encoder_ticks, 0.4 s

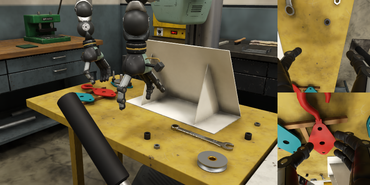R joints 92 20 -116 97 -48 9 -31, 478 8 927, -11 31 -95, -95 -32 0, 43, tips 0 -31 145, 23 30 147, 0 30 147, -23 29 146. L joints 108 62 -127 96 -68 6 -39, 504 435 975, 0 0 -100, 94 33 0, 97, tips 0 59 145, 23 -103 129, 0 -56 147, -23 -103 129. Torso joints 833. Base. Camera 864 1139 1263, -44 -84 -32, -89 46 0
3091,2273,730,3148,1496,2147,1690,43,0,-31,145,23,30,147,0,30,147,-23,29,146,3275,2753,605,3137,1272,2118,1609,97,0,59,145,23,-103,129,0,-56,147,-23,-103,129,833,0,0,2048

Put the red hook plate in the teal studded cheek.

3108,2314,698,3134,1503,2173,1636,44,0,-32,145,23,30,147,0,30,146,-23,30,146,3236,2661,652,3169,1276,2109,1733,90,0,60,144,23,-102,129,0,-53,147,-23,-102,129,836,0,0,2048
